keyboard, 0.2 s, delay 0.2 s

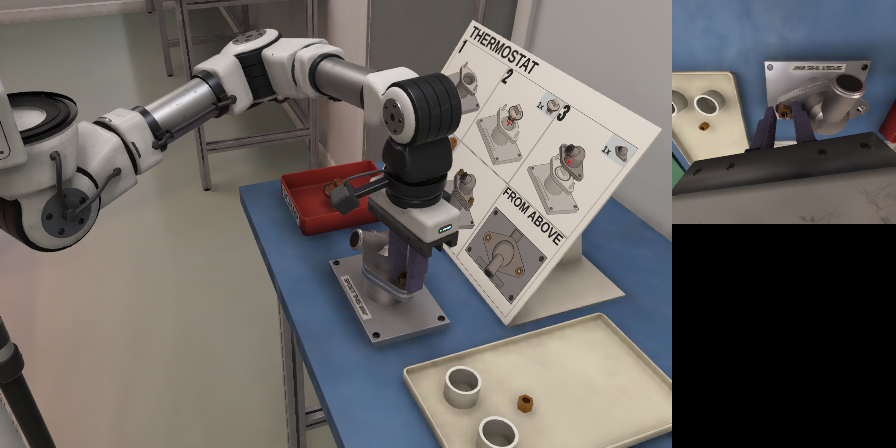R 89 485 567, 0 100 1, -54 0 84, 23. Camera 568, 0 58 81, 100 0 0

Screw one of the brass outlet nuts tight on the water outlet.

> s1 q26
